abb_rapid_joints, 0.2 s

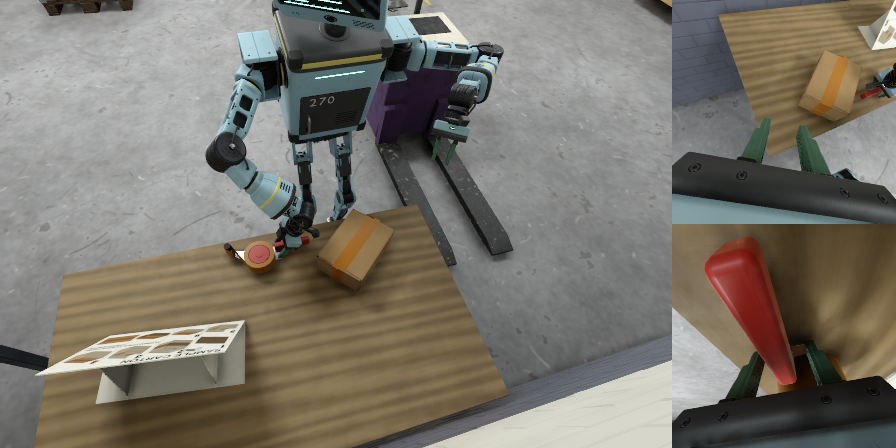R joints 97 33 -123 88 70 -78 -24, 466 -318 18, -2 -47 -88, 100 -2 -1, 56. L joints 99 77 -78 131 79 -58 22, 449 261 314, 52 -38 -76, -58 -81 0, 36. Torso joints 485. Base. Camera 1065 -351 1115, -49 21 -84, 30 95 5
T_ROB_R: MoveAbsJ [97.3,33.1,-123.0,87.7,70.1,-77.8,-24.4], vmax, fine, tool0;
T_ROB_R: g_MoveTo 55.9;
T_ROB_L: MoveAbsJ [99.4,76.6,-78.3,130.5,79.1,-57.6,21.9], vmax, fine, tool0;
T_ROB_L: g_MoveTo 35.9;
Set_torso [485.4];
Set_base [0.0,0.0,0.0];

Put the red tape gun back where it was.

T_ROB_R: MoveAbsJ [98.0,33.2,-122.7,88.7,70.5,-78.7,-24.0], vmax, fine, tool0;
Set_base [0.1,0.1,0.0];
